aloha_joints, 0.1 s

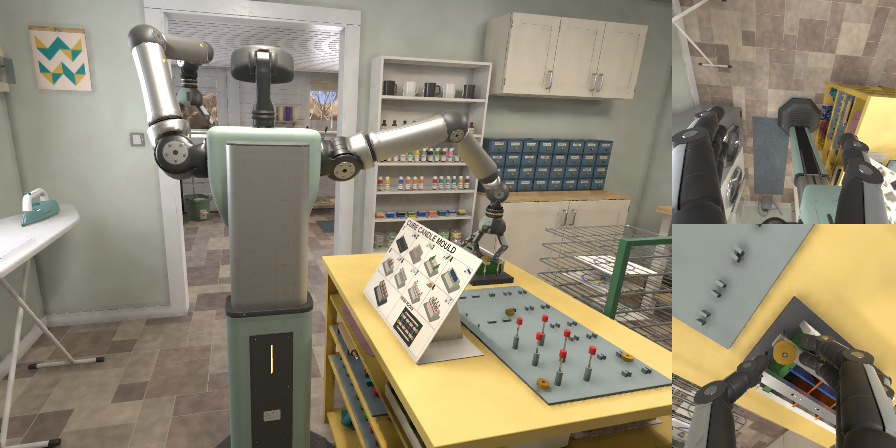R joints 32 117 -89 74 -40 35 22, 98 -820 949, 1 1 -100, 74 68 2, 34, tips 0 -27 145, 23 25 146, 0 25 146, -23 102 130. L joints 161 17 -145 85 -84 65 -143, 509 226 1363, 0 0 -100, 0 -100 0, 126, tips 0 76 145, 23 -74 147, 0 -74 147, -23 -74 147. Torso joints 785. Base. Camera -1123 62 1432, 94 -23 -26, -23 -97 3
[2.806, 0.294, -2.528, 1.487, -1.458, 1.143, -2.488, 1.00, 0.000, 0.076, 0.145, 0.023, -0.074, 0.147, 0.000, -0.074, 0.147, -0.023, -0.074, 0.147, 0.557, 2.036, -1.558, 1.297, -0.696, 0.618, 0.386, 0.27, 0.000, -0.027, 0.145, 0.023, 0.025, 0.146, 0.000, 0.025, 0.146, -0.023, 0.102, 0.130, 0.785, 0.000, 0.000, 0.000]

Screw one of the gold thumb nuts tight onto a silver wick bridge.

[2.806, 0.294, -2.529, 1.486, -1.459, 1.144, -2.488, 1.00, 0.000, 0.076, 0.145, 0.023, -0.074, 0.147, 0.000, -0.074, 0.147, -0.023, -0.074, 0.147, 0.419, 2.047, -1.532, 1.327, -0.569, 0.654, 0.002, 0.27, 0.000, -0.027, 0.144, 0.023, 0.024, 0.146, 0.000, 0.025, 0.146, -0.023, 0.102, 0.130, 0.785, 0.000, 0.000, 0.000]
